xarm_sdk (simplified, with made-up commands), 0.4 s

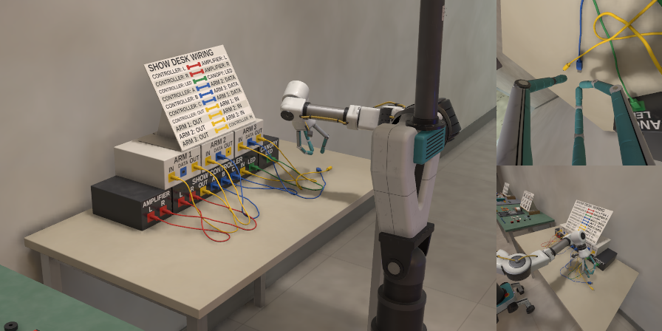R 647 -646 89, 5 -52 -85, 96 25 -10, 20, tips 0 -35 200, 6 3 200, -6 3 199. Base. Camera -568 1484 940, 54 -76 -35, -81 -58 1
arm.set_servo_cartesian([647.2, -646.1, 88.9, -173.2, 30.8, 108.1])
arm.set_gripper_position(96)
arm.move_thumb(0.0, -35.4, 199.8)
arm.move_index(5.8, 3.4, 199.7)
arm.move_middle(-6.2, 2.8, 199.4)
base.move(0.0, 0.0, 0.0)

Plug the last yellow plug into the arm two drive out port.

arm.set_servo_cartesian([621.8, -699.7, 51.5, -173.3, 30.9, 93.0])
arm.set_gripper_position(94)
arm.move_thumb(0.0, -35.4, 199.9)
arm.move_index(5.5, 3.2, 198.9)
arm.move_middle(-5.6, 2.9, 199.1)
base.move(0.0, 0.1, 0.0)
